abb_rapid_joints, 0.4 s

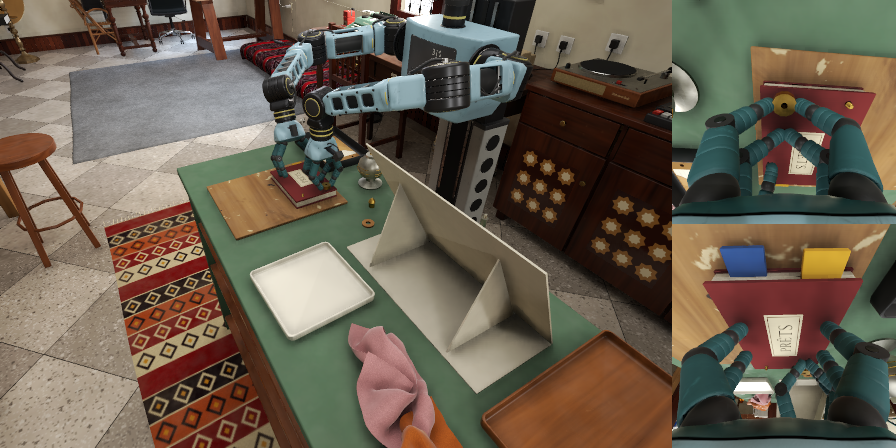R joints 85 26 -93 78 -77 66 46, 535 -22 57, -1 41 -91, -100 -3 0, 75, tips 18 -45 131, 19 46 131, -19 47 132, -19 -46 132. L joints 101 21 -112 87 -78 72 68, 496 64 50, 0 0 -100, 100 10 0, 17, tips 18 17 131, 19 -16 131, -19 -5 127, -19 7 127. Torso joints 624. Base. Camera 892 888 621, -37 -69 -62, -88 47 0
T_ROB_R: MoveAbsJ [84.9,26.1,-92.7,77.9,-77.1,66.3,46.1], vmax, fine, tool0;
T_ROB_R: g_MoveTo 74.7;
T_ROB_R: Set_thumb [18.0,-45.3,131.1];
T_ROB_R: Set_index [18.6,45.7,131.1];
T_ROB_R: Set_middle [-18.6,46.5,131.5];
T_ROB_R: Set_ring [-18.6,-46.2,131.7];
T_ROB_L: MoveAbsJ [101.2,20.8,-112.4,86.7,-78.1,72.5,67.6], vmax, fine, tool0;
T_ROB_L: g_MoveTo 17.3;
T_ROB_L: Set_thumb [18.3,17.0,130.8];
T_ROB_L: Set_index [18.6,-16.5,130.8];
T_ROB_L: Set_middle [-18.6,-4.8,127.1];
T_ROB_L: Set_ring [-18.6,6.7,127.4];
Set_torso [624.2];
Set_base [0.0,0.0,0.0];

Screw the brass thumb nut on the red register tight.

T_ROB_R: MoveAbsJ [84.2,26.1,-92.9,77.6,-77.3,65.5,45.6], vmax, fine, tool0;
T_ROB_R: g_MoveTo 77.6;
T_ROB_R: Set_thumb [19.0,-46.6,131.3];
T_ROB_R: Set_index [18.6,47.1,131.6];
T_ROB_R: Set_middle [-18.6,46.6,131.5];
T_ROB_R: Set_ring [-18.6,-46.3,131.6];
T_ROB_L: MoveAbsJ [99.4,25.1,-109.6,92.4,-81.8,74.2,4.2], vmax, fine, tool0;
T_ROB_L: g_MoveTo 2.4;
T_ROB_L: Set_thumb [18.3,5.4,126.8];
T_ROB_L: Set_index [18.6,1.9,123.4];
T_ROB_L: Set_middle [-18.6,1.7,123.7];
T_ROB_L: Set_ring [-18.6,0.3,124.5];
Set_base [0.0,0.1,0.0];
